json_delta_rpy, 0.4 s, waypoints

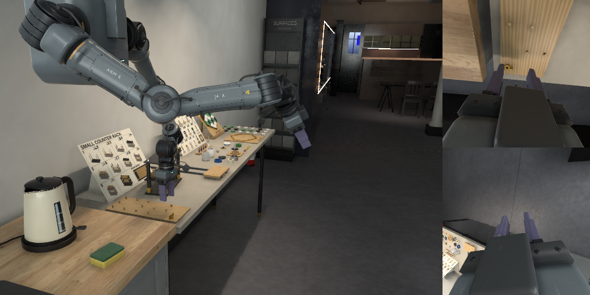R 706 45 415, 45 37 -81, 18 -93 -33, 33. L 171 252 89, 0 0 -100, 23 97 0, 50. Base. Camera 631 -1096 690, -16 95 -26, 98 17 2

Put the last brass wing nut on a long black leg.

{"right": {"grip": 0.35}, "left": {"position": {"x": 28.5, "y": -30.6, "z": -24.3}, "rotation": {"roll": 0.0, "pitch": 0.0, "yaw": 1.5}}}
